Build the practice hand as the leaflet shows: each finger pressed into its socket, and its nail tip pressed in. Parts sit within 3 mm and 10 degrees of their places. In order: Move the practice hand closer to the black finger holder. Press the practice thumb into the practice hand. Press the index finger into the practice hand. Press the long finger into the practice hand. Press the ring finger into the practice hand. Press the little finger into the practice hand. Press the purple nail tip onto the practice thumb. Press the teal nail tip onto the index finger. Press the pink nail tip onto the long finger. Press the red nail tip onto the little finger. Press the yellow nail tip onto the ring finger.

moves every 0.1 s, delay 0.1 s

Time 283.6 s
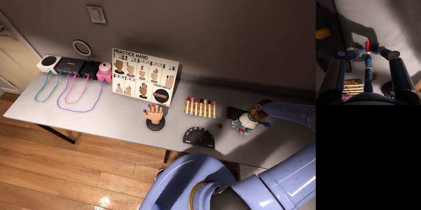C559 R624702334500600500427500432020t500481646i515509647m484509647e617579280 E533559

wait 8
Rt500505500i496497500m504497500
hold
Rt500505500i495497500m505497500
Rt500501500i497499499m503499499
Rt500502499i496498498m503498498
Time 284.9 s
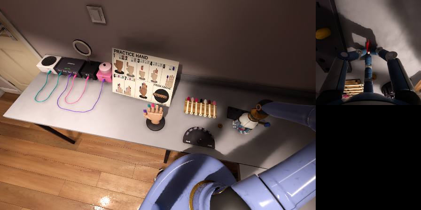C559 R624702334500600500427500432010t500487646i511506647m489506647e617579280 E533559

Rt500501499i498499499m501499499
Rt500502499i498499499m502499499
hold
Ri498499499
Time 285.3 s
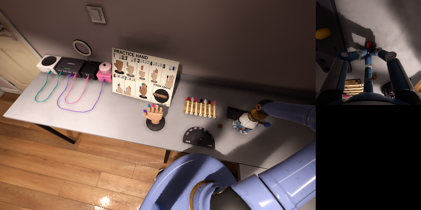C559 R624702334500600500427500432007t500488646i510506646m491505645e617579280 E533559

hold
hold
hold
hold
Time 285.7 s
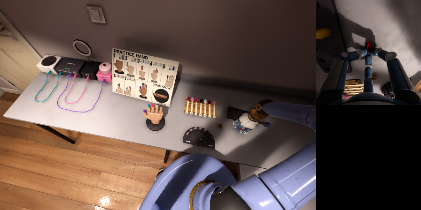C559 R624702334500600500427500432006t500488645i509506646m492505645e617579280 E533559

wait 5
R500499500
R500497500
R500495499
R500495499
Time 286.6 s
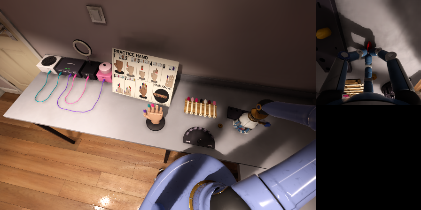C559 R624702334500600500427500432006t500488645i509506646m492505645e617579279 E533559

R500494500
R500492500
R500490500
R501488500
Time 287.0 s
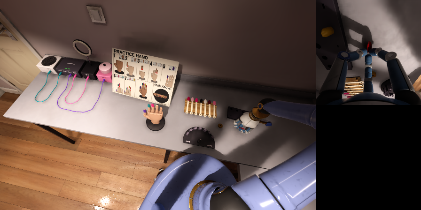C559 R624699334500600500427500432006t500488645i509506646m492505645e616577278 E533559

R501488500
R500490500
R500494500
hold
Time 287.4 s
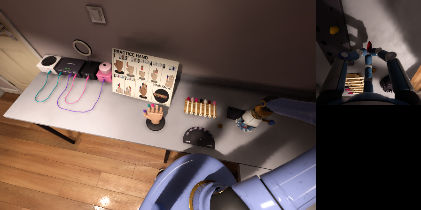C559 R624694334500600500427501432006t500488645i509506646m492505645e615574277 E533559

hold
hold
hold
R500500502500505500500
R501499504500510500500
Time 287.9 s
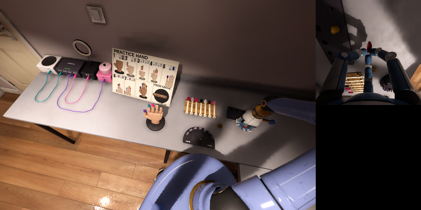C559 R624694334500600500426500433006t500488645i509506646m492505645e615574276 E533559

R502498505500513500500
R502498505500514499500
R502498504500514499500
R501498505500514500500
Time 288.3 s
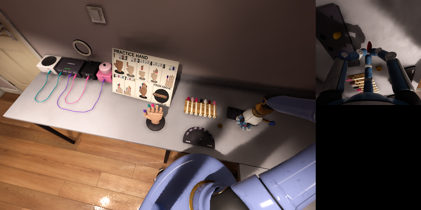C559 R625693336501600500414501449006t500488645i509506646m492505645e614573279 E533559

R501498505500514500500
R502499505500514500500
R502498505500514500500
R502498505500513500500
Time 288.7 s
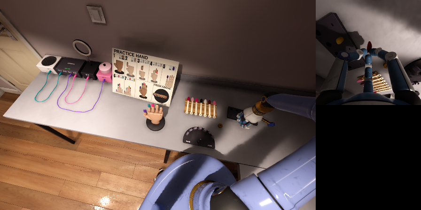C559 R625692338501600500405501468006t500488645i509506646m492505645e613573281 E533559

R502498505500513500500
R502499505500514500500
R502499505500514500500
R502500505500514500500
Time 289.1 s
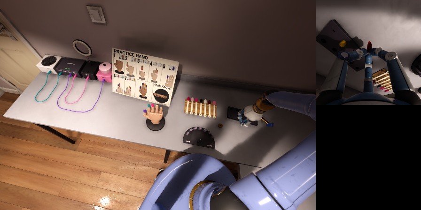C559 R626692340501600500401501489006t500488645i509506646m492505645e611573283 E533559

R501500504500514500500
R502500505500514500500
R502500505500514500500
R502501505500513500500
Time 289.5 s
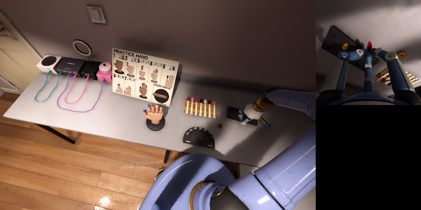C559 R627692343500600500401500511006t500488645i509506646m492505645e610574285 E533559

R502500505500513500500
R502500505500514500500
R502500505500514500500
R502500505500514499500
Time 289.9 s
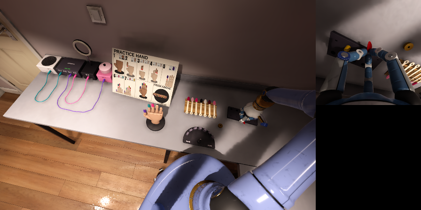C559 R628692345500600499405500532006t500488645i509506646m492505645e609574288 E533559

R501500505500514500500
R502500505500514500500
R502500505500514500500
R501500505500513500500
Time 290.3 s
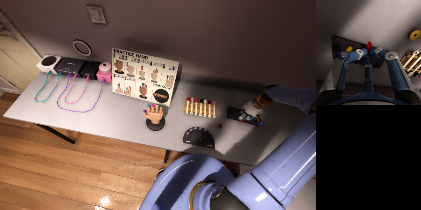C559 R628692347500600499414501551006t500488645i509506646m492505645e607575290 E533559

R502500505500513500500
R502500505500513500500
R501500503500510500500
R501500502500507499500
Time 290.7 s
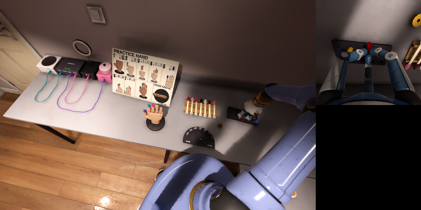C559 R629692349500600499426501567006t500488645i509506646m492505645e606576292 E533559

hold
hold
hold
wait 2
R500507500
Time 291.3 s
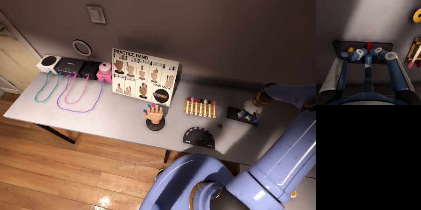C559 R629692350501600499429501570006t500488645i509506646m492505645e605576293 E533559

R501513500
R501513500
R500509500
R500505500501500500500
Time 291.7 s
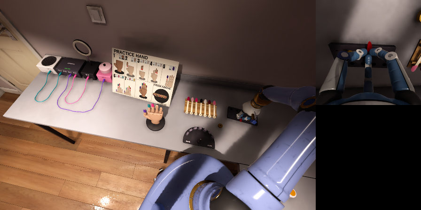C559 R629697350501600499429501570006t500488645i509506646m492505645e606579294 E533559

hold
hold
hold
hold
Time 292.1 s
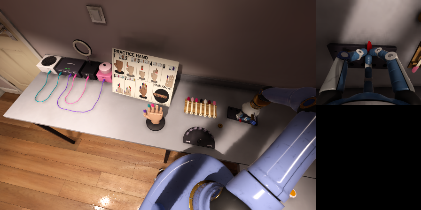C559 R629698350500600500429501570006t500488645i509506646m492505645e606580294 E533559

Rt500499500i499499499m499500500
Rt500496501i503501500m496503501
Rt500492501i508504501m491505502
Rt500492501i509505501m491505501
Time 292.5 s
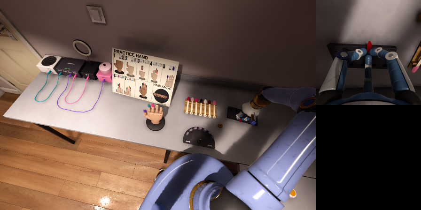C559 R629698350501600500429501570010t500486646i511506646m489506646e606580294 E533559

hold
hold
Rt500499500
hold
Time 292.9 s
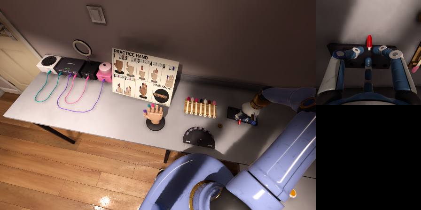C559 R629698350501600500429501570026t500479647i518511647m482510646e606580294 E533559

hold
hold
hold
hold
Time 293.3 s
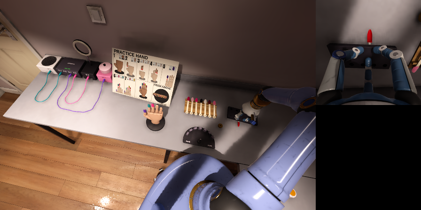C559 R629698350501600500429501570027t500479647i519511647m482510646e606580294 E533559

hold
hold
hold
R498497494500497500500
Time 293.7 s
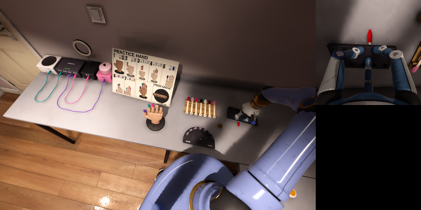C559 R629698350501600500429501570027t500478647i519511647m482510646e606580294 E533559

R496495488500494500500
R494494484500492501500
R495494484500490501500t500497500i502501500m497502500
R497495485499484500500t500492500i507504500m492504500
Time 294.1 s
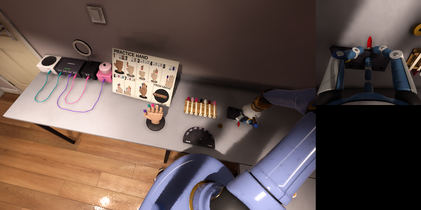C559 R628696344500600500422500563027t500478647i519511647m482510646e607576292 E533559

R499496486499477500500t500487500i512507500m488507500
R501498488500472500500t500484500i515509500m486508500
R502499489500469500500t500483500i516509500m485509500
R502499491500468500500t500485500i514508500m487508500
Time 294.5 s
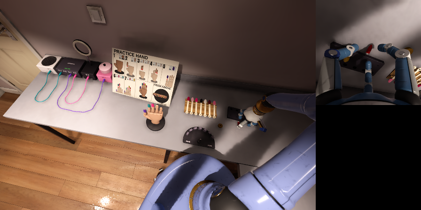C559 R628695339501600500405501530058t500462647i532518647m468518646e609573286 E533559

R502500492500469500500t500491500i509505500
R502500493500475500500
R502500495500481500500m498501500
R502500497500487500500
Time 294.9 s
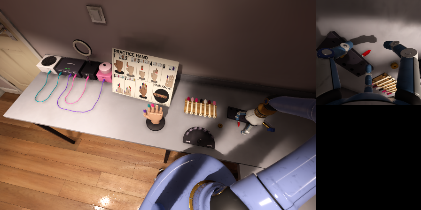C559 R629695335501600500401501485082t500451647i543525647m458524646e613573281 E533559

R501500498500492500500
hold
hold
hold
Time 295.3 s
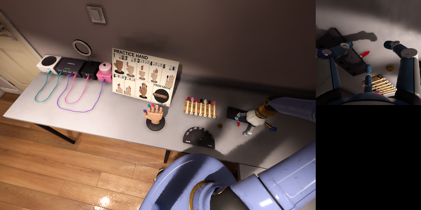C559 R629695335501600500402501478083t500451647i543525647m458525646e614574280 E533559

R500499500
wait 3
R500507501
R500514503
R501516505
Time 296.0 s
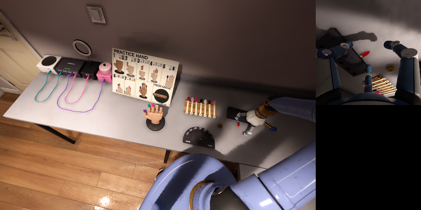C559 R629696335501600500402501478083t500451647i543525647m458524646e614574280 E533559

R501512506
R502507509500499500500
R503502511
R503500513
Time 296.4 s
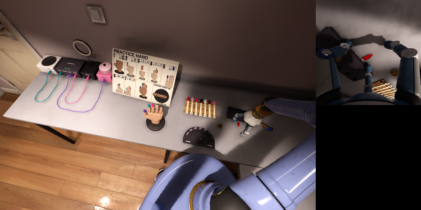C559 R630701338500600500403500478082t500451647i543525647m458525646e615580283 E533559

R504500514500499500500
R504500514
R504500513m498499501
R503500512500499500500m497499501
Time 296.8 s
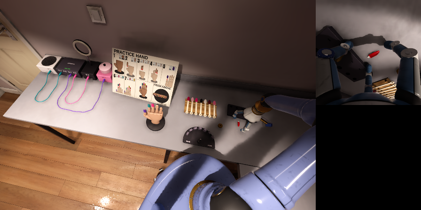C559 R631701343500600499403500477082t500451647i543525647m459525646e615584286 E533559

R502500510
R502500506t500498500m497499500
R501499502
R499494499
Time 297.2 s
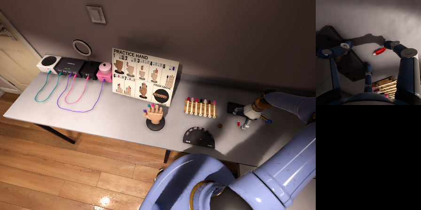C559 R632701347500600499403500476083t500451647i543525647m457525647e614586288 E533559

R499488497m498500499
R499487496500504500500t500501500m500501500
R498490497500509500500t500503500i498499500m503500500
R497493498500515500500t500508500i493496500m508497500e498492498
